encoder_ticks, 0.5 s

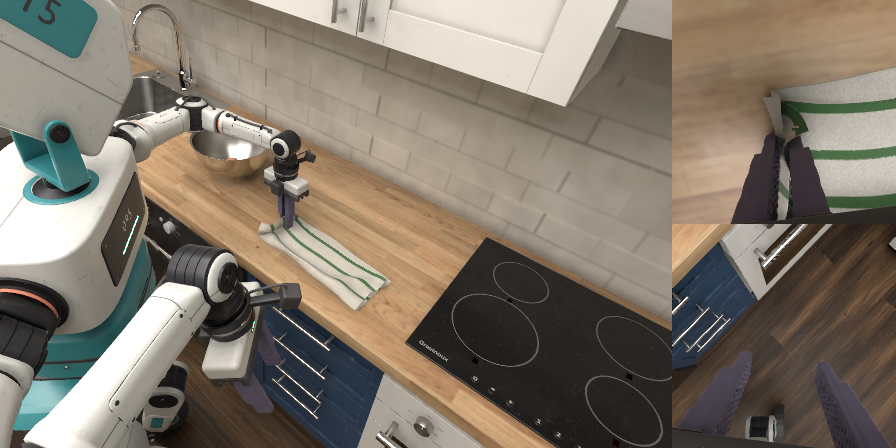R joints 135 61 -109 129 -75 86 -105, 385 -240 199, 27 0 -96, -16 -99 -5, 64. L joints 68 68 -70 106 83 -90 -100, 436 354 14, 3 -3 -100, 69 -72 4, 10. Torso joints 393. Camera 388 -558 795, 16 75 -64, 99 -12 11
3582,2742,806,3512,1192,3032,851,64,2824,2825,1252,3255,2988,1029,911,10,393

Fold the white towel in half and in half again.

3581,2741,806,3510,1192,3032,850,64,2822,2821,1249,3250,2987,1027,911,5,392
